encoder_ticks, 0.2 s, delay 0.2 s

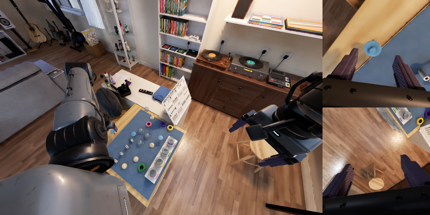R joints 150 -7 -130 86 -44 63 -172, 461 47 1424, 0 0 -100, 0 100 0, 94. L joints 8 92 -111 95 14 -3 -25, -35 594 873, 0 0 -100, 92 -40 0, 70. Torso joints 774. Base. Camera 191 66 1738, 25 53 -81, 91 -42 0
3755,1971,573,3023,1550,2759,87,94,2137,3090,781,3130,2203,2013,1762,70,774,0,0,2048

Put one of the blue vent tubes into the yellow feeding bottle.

3755,1971,573,3023,1550,2759,87,94,2129,3073,774,3100,2216,2024,1771,70,774,0,0,2048
